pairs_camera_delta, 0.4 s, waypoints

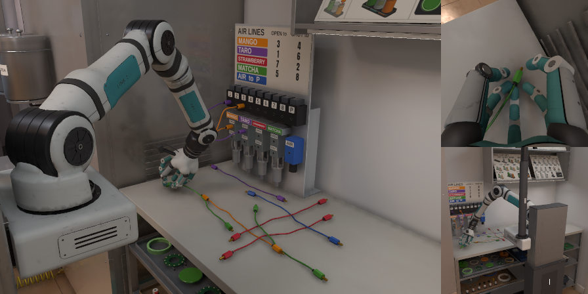R -172 122 1402, -48 69 54, 71 -5 70, 29, tips 0 -26 147, 43 -14 146, 14 19 147, -10 13 147, -11 -4 146. Base. Camera 594, 0 -95 -32

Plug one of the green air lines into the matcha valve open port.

position x=-4 y=-2 z=+2 rotation rx=-14.9 ry=+7.8 rz=-23.4 grip=-1 thumb thumb_x=+0 thumb_y=+0 thumb_z=+0 index index_x=+0 index_y=+0 index_z=+0 middle middle_x=+0 middle_y=+0 middle_z=+0 ring ring_x=+0 ring_y=+0 ring_z=+0 little little_x=+0 little_y=+0 little_z=+0 | base forward=+0 left=+0 turn_left=+0.0
